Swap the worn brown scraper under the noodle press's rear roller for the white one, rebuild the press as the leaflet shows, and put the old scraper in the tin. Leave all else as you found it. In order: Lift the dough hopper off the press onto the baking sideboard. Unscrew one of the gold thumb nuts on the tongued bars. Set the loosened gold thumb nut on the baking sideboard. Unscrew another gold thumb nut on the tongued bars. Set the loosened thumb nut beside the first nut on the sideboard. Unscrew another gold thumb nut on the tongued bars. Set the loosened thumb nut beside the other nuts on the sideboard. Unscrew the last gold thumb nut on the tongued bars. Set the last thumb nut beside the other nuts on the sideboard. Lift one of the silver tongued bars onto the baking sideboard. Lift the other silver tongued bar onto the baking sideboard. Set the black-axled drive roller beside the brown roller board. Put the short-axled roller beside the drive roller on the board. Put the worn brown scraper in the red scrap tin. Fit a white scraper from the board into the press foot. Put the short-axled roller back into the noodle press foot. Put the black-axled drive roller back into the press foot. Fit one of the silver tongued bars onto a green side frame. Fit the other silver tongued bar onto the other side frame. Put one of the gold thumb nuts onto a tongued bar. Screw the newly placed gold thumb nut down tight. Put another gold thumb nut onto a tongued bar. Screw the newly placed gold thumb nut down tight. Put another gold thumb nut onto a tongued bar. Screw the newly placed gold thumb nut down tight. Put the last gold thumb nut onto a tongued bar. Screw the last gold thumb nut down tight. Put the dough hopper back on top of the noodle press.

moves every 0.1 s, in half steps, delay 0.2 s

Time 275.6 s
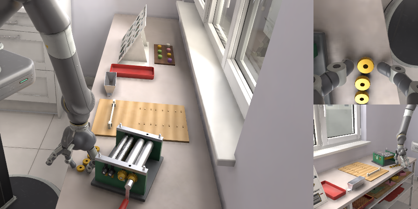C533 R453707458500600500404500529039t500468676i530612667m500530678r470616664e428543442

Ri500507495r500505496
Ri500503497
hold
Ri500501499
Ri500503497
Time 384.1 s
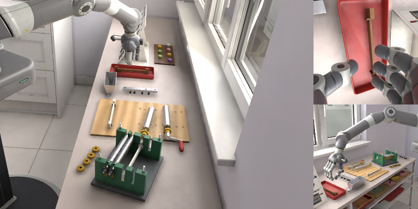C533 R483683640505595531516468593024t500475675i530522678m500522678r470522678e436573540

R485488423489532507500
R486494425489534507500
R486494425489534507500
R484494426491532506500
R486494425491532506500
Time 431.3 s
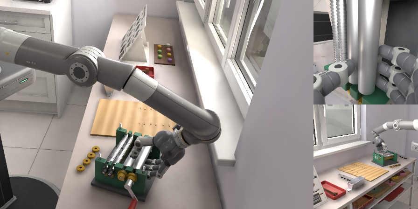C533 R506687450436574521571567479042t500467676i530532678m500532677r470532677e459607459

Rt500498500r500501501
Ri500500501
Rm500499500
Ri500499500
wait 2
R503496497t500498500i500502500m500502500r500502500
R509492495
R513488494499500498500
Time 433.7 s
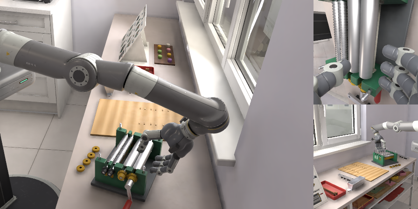C533 R513680448442579519576561477048t500463676i530535678m500535678r470534678e459609459

R496484507497498490500t500504500i500496500m500496500r500496500
R496482501497496488500t500501500i500499500m500499500r500499500e488414503
R491472498496494485500t500507498i500497499m500496499r500496499
R485462500495494481500t500500501i500499500m500499500r500499500
R484460500494494479500t500508498i500496499m500496499r500495499
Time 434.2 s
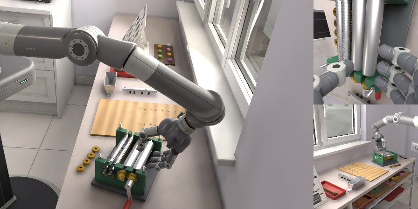C533 R512675448447583516581555479038t500468675i530529678m500529678r470529678e457584462

R480466495494486479500t500500501i500500501m500500501r500500501
R475472490496478478500t500506499i500497500m500497500r500497500
R468476482499472480500t500498501i500501500m500501500r500502500
R467478470499470482500i500501500m500501500
R467482463502470483500r500502500
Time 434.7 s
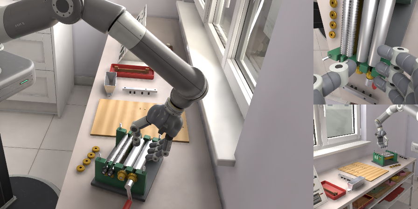C533 R506667446464593507592537489029t500473675i530526678m500526678r470526678e445555464

R468484457502468483500
R466488451499468482500
R467492453500470484500
R467494455502470485500
R468498453503468489500
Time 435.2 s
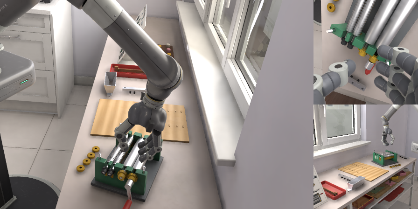C533 R497663434480598499596520518033t500471676i530527678m500527678r470527678e432540460

R468502451504466491500
R468506451504466493500
R469508448505466495500
R468512444503466495500
R468514444502466493500
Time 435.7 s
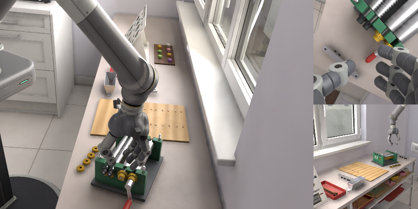C533 R488664419490600498585509551033t500471676i530527678m500527678r470527678e422535452

R469516446504466493500
R471518448505466495500
R472524450505466495500
R475530453505466495500
R476536457503466495500
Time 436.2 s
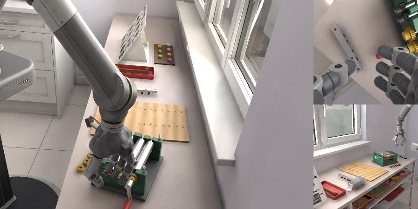C533 R480669404497600500564502577033t500471676i530527678m500527678r470527678e416536440

R479556460501466498500
R480580464500468500500
R484590473500472500500
R491588484499476498500
R495572491498484499500
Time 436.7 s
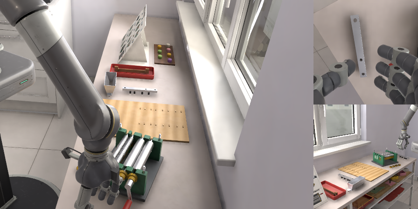C533 R474687394498600501537500593033t500471676i530527678m500527678r470527678e417546427

R497554497498492499500
R500528500
R498510501
R500500500
hold
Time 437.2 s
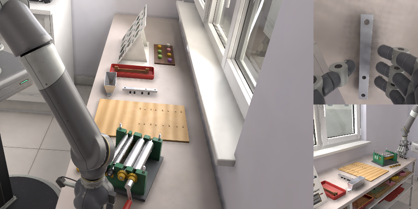C533 R474699392499600500529500596033t500471676i530527678m500527678r470527678e420553423

hold
hold
R500506500
R502514499
R501516498
R501516498
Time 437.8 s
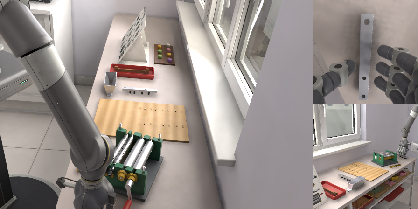C533 R474701392499600500529500596033t500471676i530527678m500527678r470527678e421554422

R502516499
R502514499
hold
R500502500
hold
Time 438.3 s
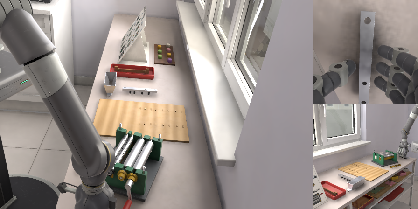C533 R474704392499600500529500596033t500471676i530527678m500527678r470527678e422557421

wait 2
Rt500504500i500496500m500496500r500496500
hold
Rt500504500i500496500m500495500r500496500
Rt500504500i500496500m500495500r500496500
Rt500504500i500496500m500496500r500496500
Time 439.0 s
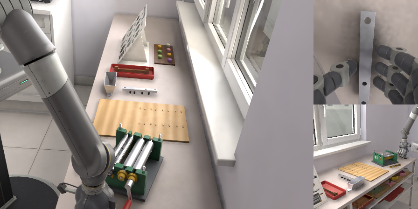C533 R474704392499600500529500596026t500474676i530524678m500524678r470524678e422557421

Rt500504500i500496500m500495500r500496500
Rt500504500i500496500m500495500r500496500
Rt500499500i500496500r500496500
Ri500496500m500501500r500499500
Rt500501500i500501500m500499500
Rt500508498i500499499m500497499r500498499
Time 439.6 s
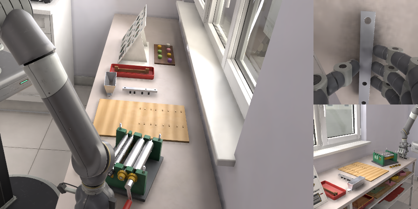C533 R474704392499600500529500596018t500477676i530518678m500518678r470518678e422557421

Rt500514495i500496498m500493498r500494498
Rt500516494i500492497m500491497r500493497
Rr500492497
hold
Rm500491497
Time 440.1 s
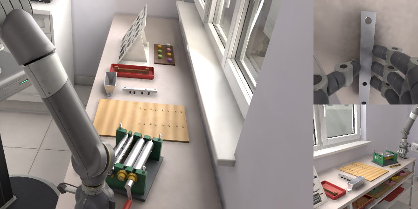C533 R474704392499600500529500596015t500480675i530518678m500518678r470518678e422557421

hold
R500498500
R500492500
R500484500
R500474500
R500464500
R499448502500498500500
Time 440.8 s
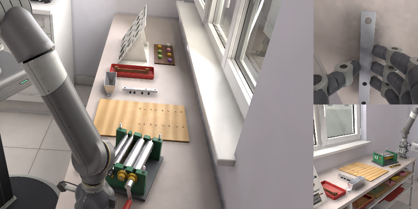C533 R474701392499600500529500596015t500480675i530518678m500518678r470518678e421555422

R499436504
R502432506
R505434509
R508434521
R510434530
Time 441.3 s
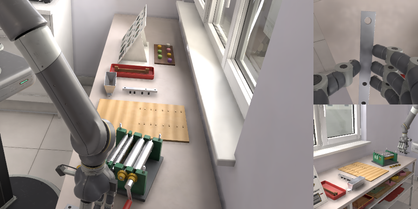C533 R475683394499600500528500596015t500480675i530518678m500518678r470518678e415544427

R512442538
R514452544
R516466550
R517478554
R520484559
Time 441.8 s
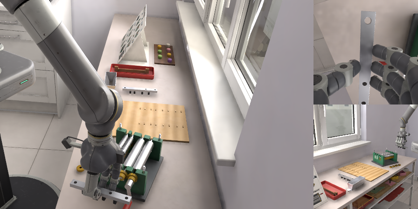C533 R478670404499600500528500596015t500480675i530518678m500518678r470518678e412535436

R522486565
R523488568
R521492569
R521496571
R521498571
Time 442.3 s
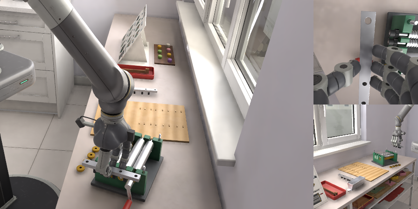C533 R484667422499600500528501596015t500480675i530518678m500518678r470518678e414532445

R520506565
R517514555
R512524536
R504528515
R499518502e513504503
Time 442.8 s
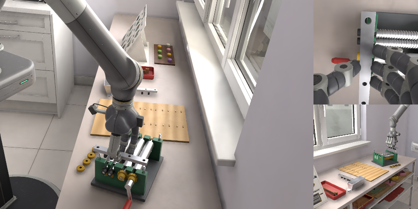C533 R489670439499600500528501596015t500480675i530518678m500518678r470518678e419533450

R500504500
hold
hold
hold
hold
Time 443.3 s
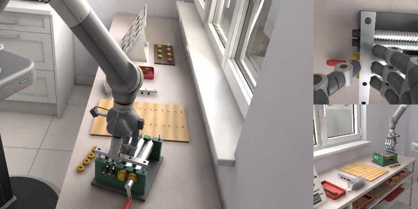C533 R489672439499600500528500596015t500480675i530518678m500518678r470518678e420533451

R500500500
R500502500500502500500
R500506500
R498508501
R499508498
R499506498
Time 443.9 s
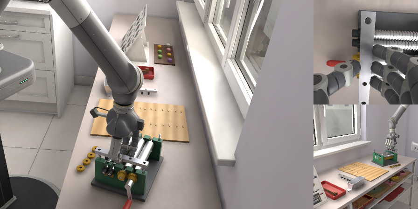C533 R489673439499600500529500596015t500480675i530518678m500518678r470518678e421534450

R500508500
R500508500
R500508500
R500508500
R500508500
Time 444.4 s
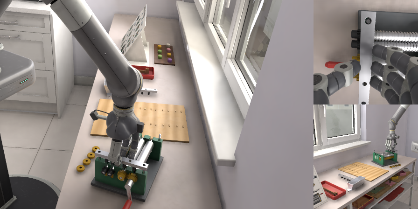C533 R489676439499600500529500596015t500480675i530518678m500518678r470518678e422535450

R499508498
R498508499
R498508501t500513495m500490496
R500498500
hold
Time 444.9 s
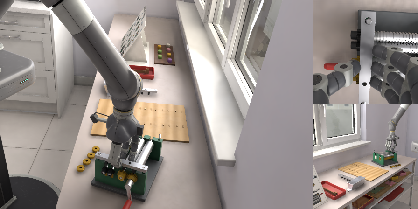C533 R489678439499600500529500596015t500480675i530518677m500518678r470518677e423536450

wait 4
R498500499
R498502501
R500506500
R500508500
R500500500
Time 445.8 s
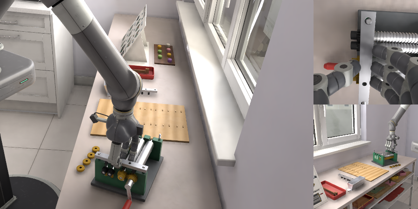C533 R489678439499600500529500596015t500480675i530518677m500517678r470518677e423536450

hold
hold
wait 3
R500498500
R500496500
R501496502
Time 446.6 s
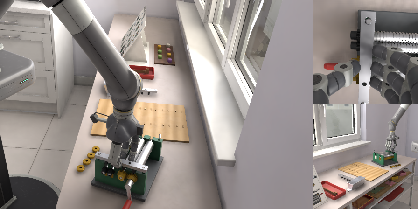C533 R489678439499600500529500596015t500480675i530518677m500517678r470518677e423536450

hold
hold
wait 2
R498500501
R498504501
R498506501
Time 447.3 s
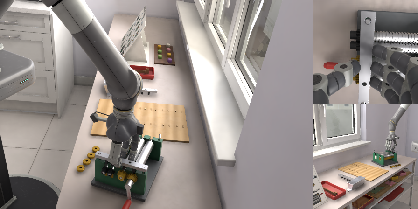C533 R489677439499600500529500596015t500480675i530518677m500517678r470518677e423536450

R498508501
R498510501
R500500500
hold
R500500500
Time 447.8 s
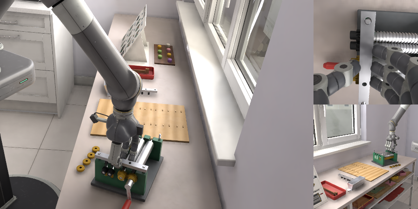C533 R489678439499600500529500596015t500480675i530518677m500517678r470518677e423536450

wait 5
R500498500
hold
hold
R500500500
R499504498500502500500
R499506498
R500508500
R500500500
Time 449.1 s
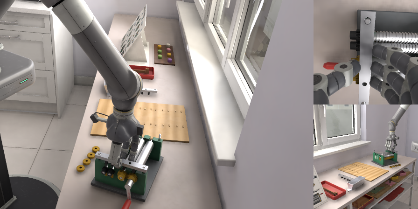C533 R489678439499600500530500595015t500480675i530518677m500517678r470518677e423536450

hold
hold
hold
hold
hold
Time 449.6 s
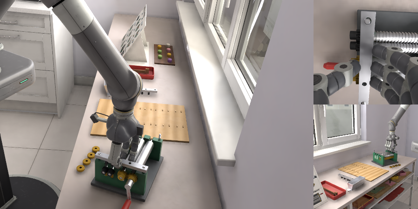C533 R489678439499600500530500595015t500480675i530518677m500517678r470518677e423536450

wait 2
R500500500
R500502500
R500504500500498500500
hold
R499502498
hold
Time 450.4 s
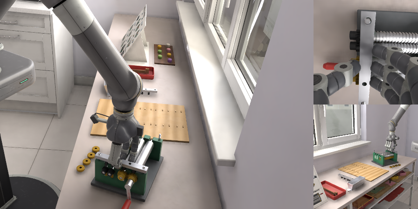C533 R489679439499600500529500596015t500480675i530518677m500517678r470518677e424536449

R500502500
R500502500
R498504501
hold
hold
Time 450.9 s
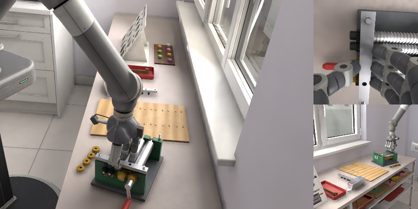C533 R489680439499600500529500596015t500480675i530518677m500517678r470518677e424537449

hold
R500500500
R500504500
R500508500
R500508500
Ri500493498r500494498
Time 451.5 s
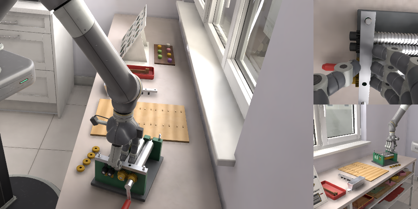C533 R489681439499600500529500596015t500479675i530518677m500517678r470518677e425537449

R500504500
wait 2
Rt500509497i500496499m500494498r500496499
R500500500t500502500i500499500m500498500r500499500
R500498500t500499500i500501500m500501500r500501500
R500496500t500498500i500502500m500502500r500502500
Rt500497500i500504500m500504500r500504500
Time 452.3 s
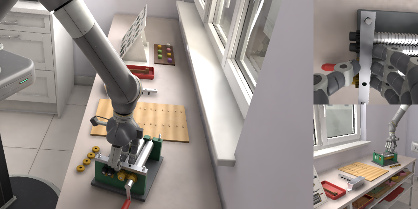C533 R489681439499600500529500596017t500478676i530518678m500518678r470518678e425537449

Rt500495500i500506500m500507500r500506500
Rt500494500i500506500r500506500
Rt500496500
Rm500502500
R500496500t500498500i500502500m500502500r500502500
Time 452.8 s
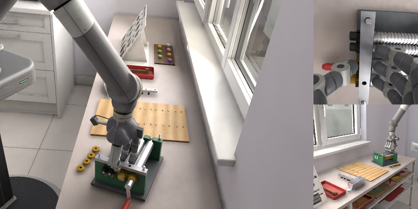C533 R489680439499600500529500596029t500473676i530525678m500525678r470525678e425537449

R500478500
R501458504
R505448517499498498500
R511452539500494500500
R519464569500492500500
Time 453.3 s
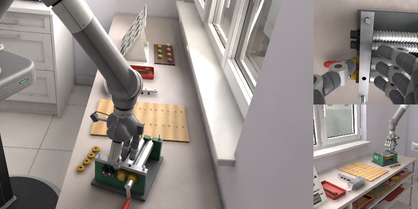C533 R489674440499600500529500596033t500470676i530527678m500527678r470527678e421533451

R526476595500494500500
R522488598500494500500
R517496593500494500500
R514500589500496500500
R516502589500496500500
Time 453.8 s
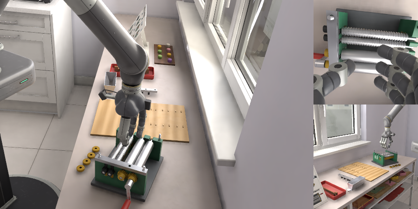C533 R494667462500600500523500597034t500470676i530527678m500527678r470527678e422530462

R516502591500494500500
R515502591502494499500
R511502592502496499500
R510502591500496500500
R512504590500494500500
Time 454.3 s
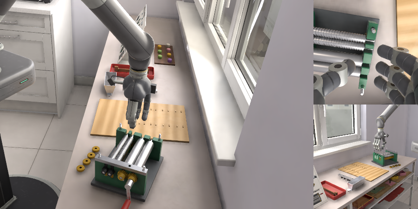C533 R498667487500600500518500598034t500470676i530527678m500527678r470527678e427532472

R510506591500494500500
R508504591500496500500
R506502592502496499500
R504504592502494499500
R504506590499494498500
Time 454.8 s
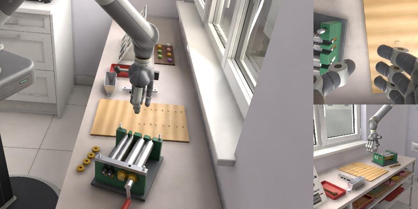C533 R500668512499600499514501599034t500470676i530527678m500527678r470527678e432536483

R500506593499494498500
R499506596502494499500
R499508596502494499500
R500510598500496500500
R498512600500496500500
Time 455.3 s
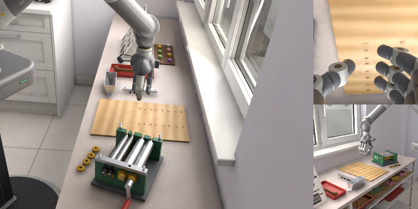C533 R500670539499600500508500600034t500470676i530527678m500527678r470527678e436542496

R498512598500494500500
R497514594501494498500
R496516592501496498500
R497520588502494499500
R498522585502494499500
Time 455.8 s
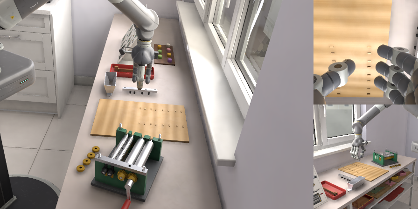C533 R500674568500600499503501600034t500470676i530527678m500527678r470527678e439552512

R501524581500494500500
R500526577
R498534569501496498500
R498544561501496498500
R500560554502496499500
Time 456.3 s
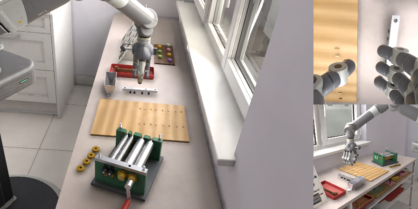C533 R499681588499600499499501600034t500470676i530527678m500527678r470527678e441566526

R501574549
R500568537
R499550525
R501524510
hold
